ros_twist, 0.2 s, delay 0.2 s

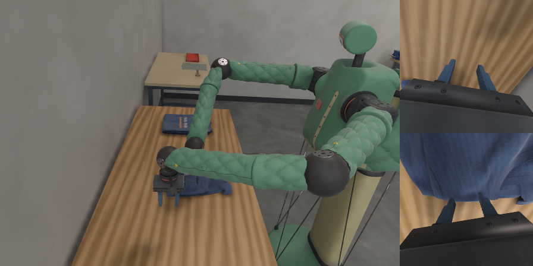R 770 121 62, 0 0 -100, -93 -36 0, 54. L 872 370 162, 0 0 -100, 100 -1 0, 50. Base. Camera 835 1176 910, -7 -88 -47, -100 5 6

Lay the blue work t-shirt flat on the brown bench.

right_twist: {linear: {x: 0.000, y: -0.001, z: -0.009}, angular: {x: 0.00, y: 0.00, z: 0.00}}
right_gripper: {position: 0.054}
left_twist: {linear: {x: 0.000, y: 0.000, z: 0.000}, angular: {x: 0.00, y: 0.00, z: 0.00}}
left_gripper: {position: 0.050}
cmd_vel: {linear: {x: 0.000, y: 0.000}, angular: {z: 0.00}}
